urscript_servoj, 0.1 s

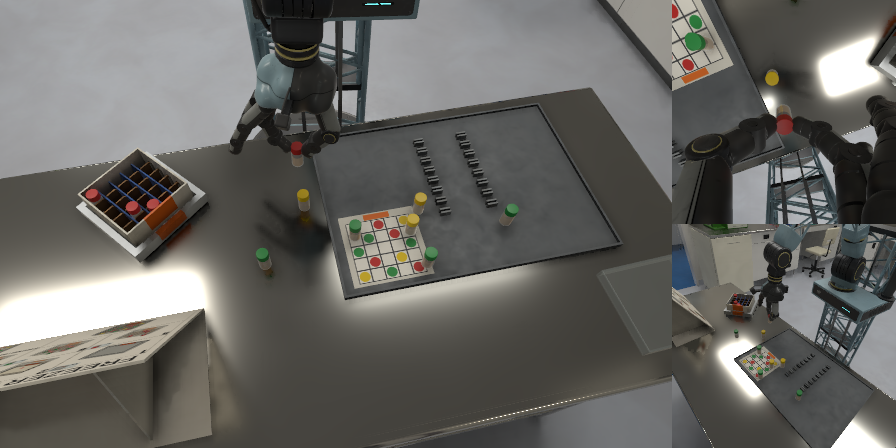R joints -12 15 -12 133 -2 31 106, 522 -17 1003, 4 -8 -100, -25 -97 6, 14, tips 0 -19 175, 30 97 175, 0 18 177, -30 100 174. Torso joints 530. Camera 1022 30 1583, -51 2 -86, 4 100 0
servoj([-0.2031, 0.2538, -0.2146, 2.3189, -0.0427, 0.5382, 1.8567])
rq_move(232)
set_thumb([0.000, -0.019, 0.175])
set_index([0.030, 0.097, 0.175])
set_middle([0.000, 0.018, 0.177])
set_ring([-0.030, 0.100, 0.174])
set_torso([0.530])

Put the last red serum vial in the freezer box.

servoj([-0.1619, 0.2550, -0.2963, 2.3205, -0.0943, 0.5195, 1.8773])
rq_move(255)
set_thumb([0.000, 0.002, 0.165])
set_index([0.030, 0.094, 0.176])
set_middle([0.000, -0.014, 0.161])
set_ring([-0.030, 0.097, 0.175])
